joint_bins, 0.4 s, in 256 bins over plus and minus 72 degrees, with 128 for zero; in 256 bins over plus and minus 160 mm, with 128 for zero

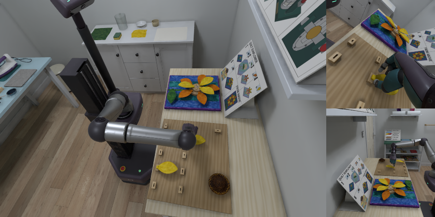R joints 75 62 77 82 -20 82 -92, 477 -164 68, 0 4 -100, 3 100 4, 12, tips 15 28 125, 15 66 125, 7 43 74, -10 40 66, -21 39 59. Torso joints 556. Base. Camera 514 -606 883, -18 60 -78, 98 16 -11

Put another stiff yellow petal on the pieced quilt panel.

127 129 127 128 127 127 127 31 128 128 128 128 128 128 128 128 128 128 128 128 128 128 128 128 128 128 128
